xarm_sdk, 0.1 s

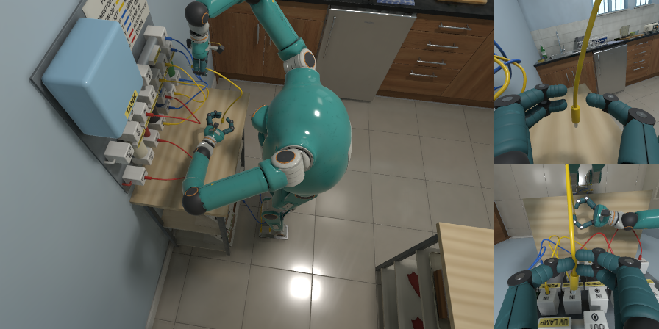R 388 -88 1257, 4 0 -100, 1 100 0, 0, tips 0 -11 130, 12 6 132, -12 6 131. L 328 -98 981, -21 -97 -8, -94 23 -27, 24, tips 0 21 129, 12 -20 130, -12 -20 130. Base. Camera 94 749 2109, 7 -48 -88, -99 -15 0
right.set_servo_cartesian([387.6, -87.6, 1256.6, 179.9, 2.1, 179.7])
right.set_gripper_position(0)
right.move_thumb(0.0, -10.9, 129.9)
right.move_index(11.5, 6.1, 131.6)
right.move_middle(-11.5, 5.7, 131.0)
left.set_servo_cartesian([327.9, -97.6, 981.0, -107.0, -73.9, -176.0])
left.set_gripper_position(164)
left.move_thumb(0.0, 21.2, 129.3)
left.move_index(11.5, -20.4, 130.3)
left.move_middle(-11.5, -20.1, 130.4)
base.move(0.0, 0.0, 0.0)

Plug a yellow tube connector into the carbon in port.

right.set_servo_cartesian([387.6, -87.5, 1256.7, 179.9, 2.1, 179.7])
right.move_thumb(0.0, -4.4, 126.4)
right.move_index(11.5, 0.0, 128.0)
right.move_middle(-11.5, 0.5, 127.8)
left.set_servo_cartesian([328.6, -98.7, 983.8, -107.0, -73.9, -176.1])
left.set_gripper_position(135)
left.move_thumb(0.0, 18.2, 128.8)
left.move_index(11.5, -16.9, 129.8)
left.move_middle(-11.5, -16.6, 129.9)
